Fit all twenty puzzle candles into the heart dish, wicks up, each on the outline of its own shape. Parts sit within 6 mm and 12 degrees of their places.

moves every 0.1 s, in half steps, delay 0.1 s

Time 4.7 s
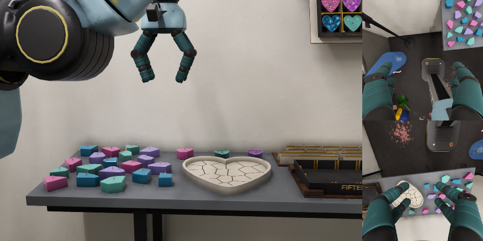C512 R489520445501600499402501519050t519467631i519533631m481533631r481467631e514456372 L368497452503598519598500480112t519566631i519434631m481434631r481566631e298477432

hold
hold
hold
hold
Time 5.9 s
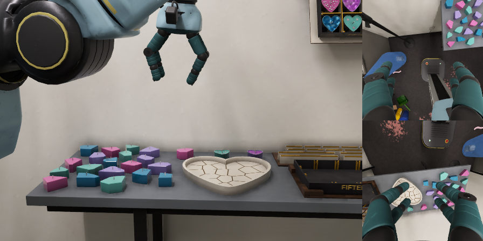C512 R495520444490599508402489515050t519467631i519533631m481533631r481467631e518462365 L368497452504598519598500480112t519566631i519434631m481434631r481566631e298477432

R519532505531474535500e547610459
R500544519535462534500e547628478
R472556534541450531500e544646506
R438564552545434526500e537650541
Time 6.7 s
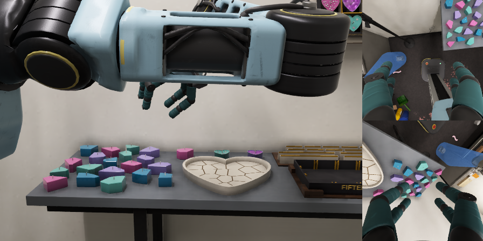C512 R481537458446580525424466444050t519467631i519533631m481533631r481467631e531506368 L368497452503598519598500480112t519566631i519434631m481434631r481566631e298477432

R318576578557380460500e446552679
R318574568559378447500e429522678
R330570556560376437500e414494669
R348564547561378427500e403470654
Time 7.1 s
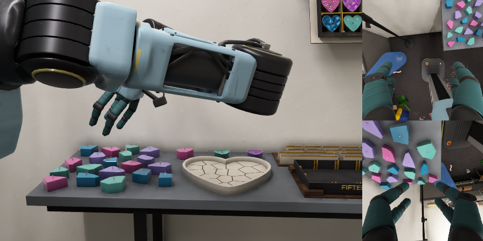C512 R450551470450586514479503402050t519467631i519533631m481533631r481467631e524517397 L368497452503598519598501481112t519566631i519434631m481434631r481566631e298477432

R371554542560382423500e392452637
R395542539558388419500e390442615
R418530539554396420500e389436595
R439520538548408421500e398432575
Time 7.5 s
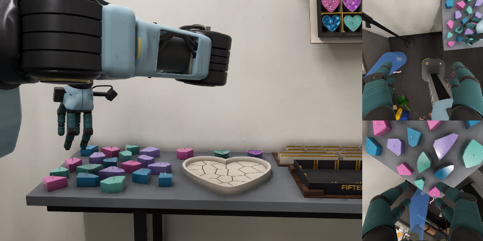C512 R430560477476596518545527415050t519467631i519533631m481533631r481467631e506511422 L368497452503598519598501481112t519566631i519434631m481434631r481566631e297477432

R457510536542420427500e409440554
R472500534536434437500e418444539
R481494530529450449500
R489494521522466463500
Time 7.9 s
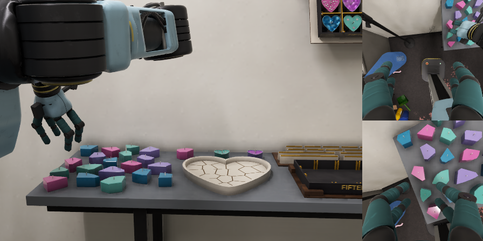C512 R422563484506591540591511460050t519467631i519533631m481533631r481467631e490500432 L367497452503598519598500481112t519566631i519434631m481434631r481566631e297477432

R496494512514480477500
R499496506507490489500
hold
hold
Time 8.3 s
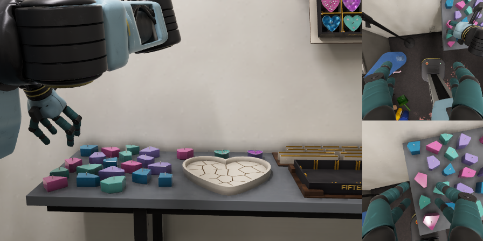C512 R421562487513587548596501472050t519467631i519533631m481533631r481467631e484497434 L368497452504598519598500481112t519566631i519434631m481434631r481566631e298477432

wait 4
R505500497
hold
hold
hold
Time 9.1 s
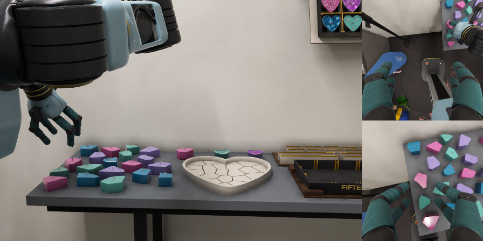C512 R421562487513587548596501472050t519467631i519533631m481533631r481467631e484497434 L368497452504598519598500481112t519566631i519434631m481434631r481566631e298477432

R501498497
hold
Rt500503500i500498500m500498500r500502500
R504524491t500504499i500494499m500494499r500506499
R506558480t500501500i500499500m500499500r500501500
R508564479t500505499i500493499m500493499r500507499
R507542484t500500501i500500501m500500501r500500501
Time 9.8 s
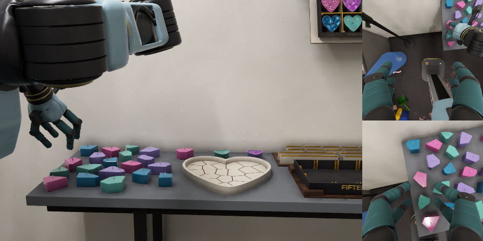C512 R421566486513587548596501472044t519470631i519530631m481530631r481470631e484498434 L367497452504598519598500481112t519566631i519434631m481434631r481566631e298477432

hold
R501504494t500498500i500502500m500502500r500498500
hold
hold
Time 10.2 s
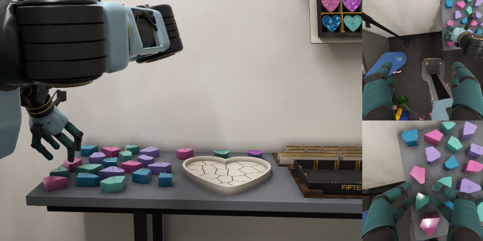C512 R422571484513587548596501472043t519470632i519529631m481529631r481471631e484501434 L368497452504598519598500481112t519566631i519434631m481434631r481566631e298477432

R502518499
R500536500
R500544500
R499538498
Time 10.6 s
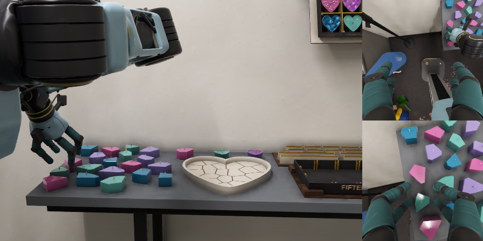C512 R422575484513587548596501472044t519470631i519530631m481530631r481470631e484502435 L368497452504598519598500481112t519566631i519434631m481434631r481566631e298477432

R501524497
R501510497
hold
hold
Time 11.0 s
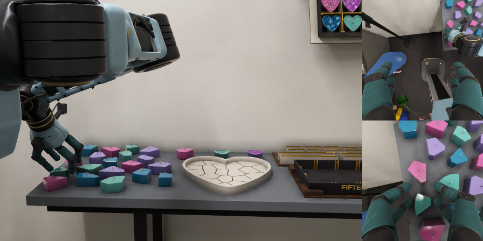C512 R422579484513587548596501472044t519470631i519530631m481530631r481470631e483505435 L368497452504598519598500481112t519566631i519434631m481434631r481566631e298477432

Rm500493500r500507500
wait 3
Rm500497500r500503500
Rm500495500r500505500
Rm500493500r500506500
Rm500492499r500507499
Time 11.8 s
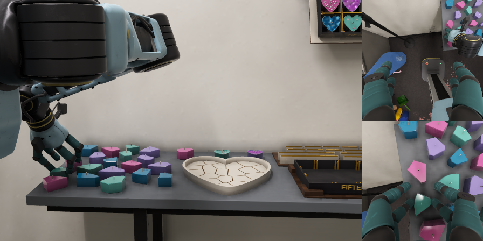C512 R422579484513587548596501472044t519470631i519530631m481524631r481476631e483505435 L368497452504598519598500481112t519566631i519434631m481434631r481566631e298477432

Rm500492499r500508499
Rm500491498r500509498
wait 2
R501488497
R501472497
R502454499
R506442499
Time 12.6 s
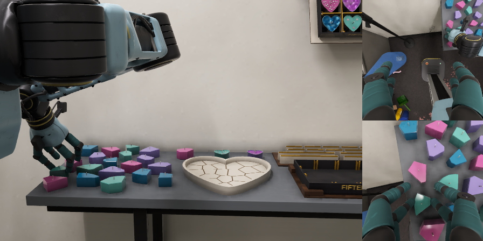C512 R422578484513587548596501472044t519470631i519530631m481523632r481477632e483504435 L368497452504598519598500481112t519566631i519434631m481434631r481566631e298477432

R531444504500504500500
R560454510500510500500e543470483
R596468518500518500500e557472474
R623480520500522500500e572484465
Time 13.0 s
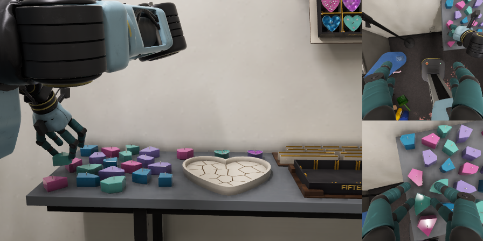C512 R426569485514587548595501470044t519470631i519530631m481523632r481477632e487499433 L367497452504598519598500480112t519566631i519434631m481434631r481566631e297477432

R642486525500526500500e577490457
R652488526500528500500
R656492528499530498500
R656494528499530498500
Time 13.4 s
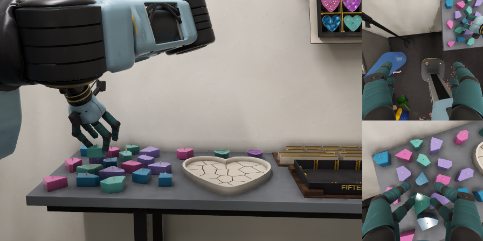C512 R445566489519587546591501459044t519470631i519530631m481523632r481477632e500497427 L368497452504598519598500480112t519566631i519434631m481434631r481566631e298477432

R654498529501530497500
R654500529502528499500
R654504532502528499500
R654506532502528499500e526506474
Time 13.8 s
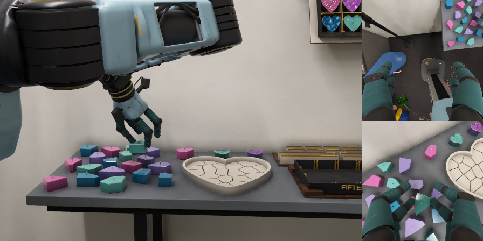C512 R474565495528587541582501442044t519470631i519530631m481523632r481477632e510497419 L368497452504598519598500481112t519566631i519434631m481434631r481566631e298477432

R647506529500528500500e515504486
R637506523502528499500
R609508517502522499500
R578512513501516497500
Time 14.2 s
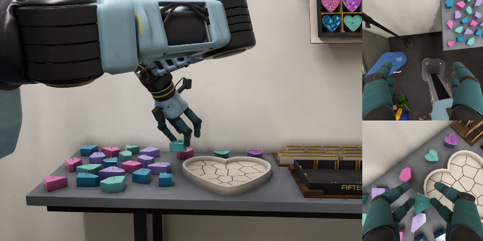C512 R500567501534587536571501430044t519470631i519530631m481523632r481477632e514498415 L368497452503598519598500480112t519566631i519434631m481434631r481566631e297477432

R544510506
R520506502
hold
hold
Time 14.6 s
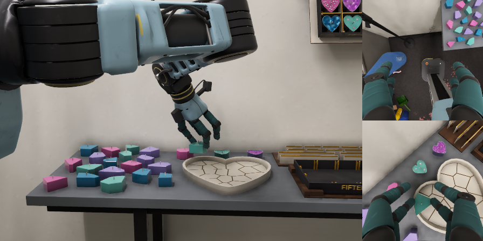C512 R510569503537587533566501425044t519470631i519530631m481523632r481477632e514500415 L368497452503598519598500481112t519566631i519434631m481434631r481566631e297477432

R499498498
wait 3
R497498499
hold
R497498499
hold
